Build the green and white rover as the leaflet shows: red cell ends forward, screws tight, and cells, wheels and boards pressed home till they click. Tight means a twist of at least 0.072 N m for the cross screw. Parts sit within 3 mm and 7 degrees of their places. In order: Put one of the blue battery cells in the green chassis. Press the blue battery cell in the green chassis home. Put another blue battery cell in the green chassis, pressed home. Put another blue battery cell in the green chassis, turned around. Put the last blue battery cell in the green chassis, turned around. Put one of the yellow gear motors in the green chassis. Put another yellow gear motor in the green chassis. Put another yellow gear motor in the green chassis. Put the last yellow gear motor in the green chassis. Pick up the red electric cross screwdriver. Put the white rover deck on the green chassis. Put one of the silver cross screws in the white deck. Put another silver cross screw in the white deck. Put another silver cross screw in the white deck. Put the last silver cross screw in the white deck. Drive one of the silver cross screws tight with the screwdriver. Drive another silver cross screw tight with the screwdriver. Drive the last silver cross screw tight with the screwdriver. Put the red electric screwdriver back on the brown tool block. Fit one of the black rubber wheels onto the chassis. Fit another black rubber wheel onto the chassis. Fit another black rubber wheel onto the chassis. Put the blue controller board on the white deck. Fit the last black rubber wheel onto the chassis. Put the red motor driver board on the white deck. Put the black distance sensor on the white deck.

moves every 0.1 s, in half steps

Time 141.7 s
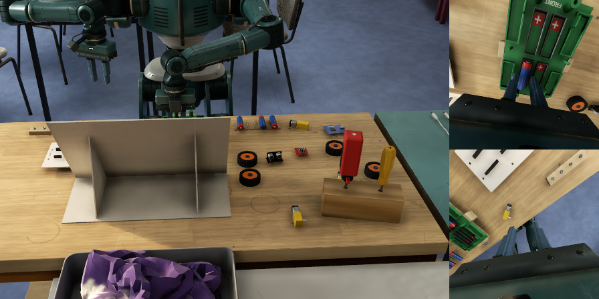C533 R404673612499600500407499537035e336626644 L464698578500600500600500505021e531633610

hold
L500502500500500500494
hold
L500500500500500500497
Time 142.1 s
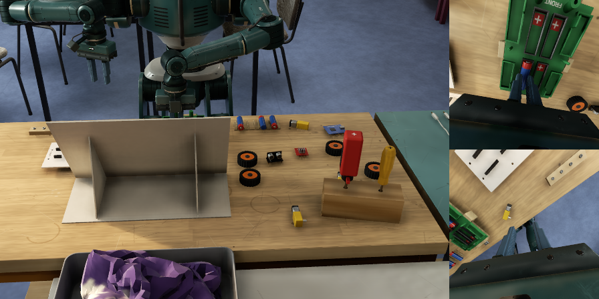C533 R404673612499600500407499537035e336626644 L464698578500600500600500505010e531633610

hold
L500500500500500500497
hold
hold
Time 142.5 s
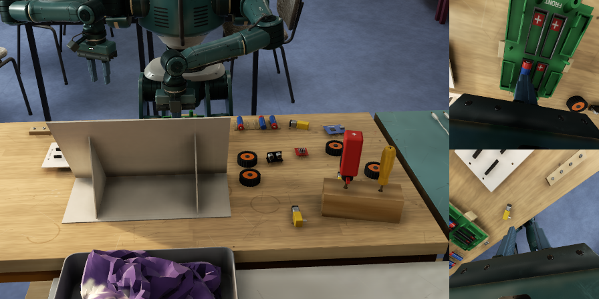C533 R404673612499600500407499537035e336626644 L464698578500600500600500505000e531633610

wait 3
L500502500
L500504500
L500506500
L500506500
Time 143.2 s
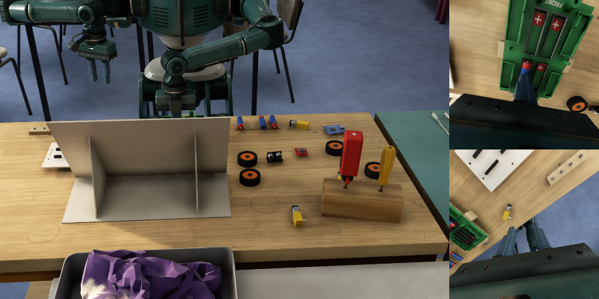C533 R404673612499600500407499537035e336626644 L464698578500600500600500505000e531633610

L500508500
L500510500
L500510502
hold
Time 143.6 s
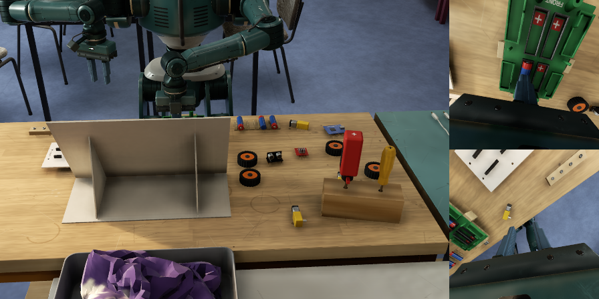C533 R404673612499600500407499537035e336626644 L464699578500600500600500505000e531633610

L500508502
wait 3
L500510500
L500512500
hold
